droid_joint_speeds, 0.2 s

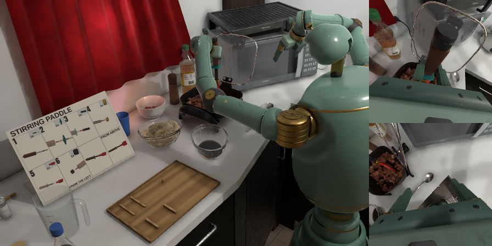R joints 127 46 -77 123 145 -136 -38, 441 -202 1193, 48 -12 -87, -26 -96 -1, 98. L joints 98 12 -54 56 111 -79 -1, 689 -6 1189, 38 -73 -56, -89 -46 1, 26. Torso joints 289. Base. Camera -498 1089 1801, 69 -51 -51, -63 -77 -8

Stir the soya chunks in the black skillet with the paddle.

[0.00, 0.00, 0.00, 0.00, 0.00, 0.00, 0.00, 0.11, 0.10, -0.16, 0.07, -0.58, 0.00, -0.01, -0.28, 1.00, 0.000, 0.000, 0.000, 0.00]
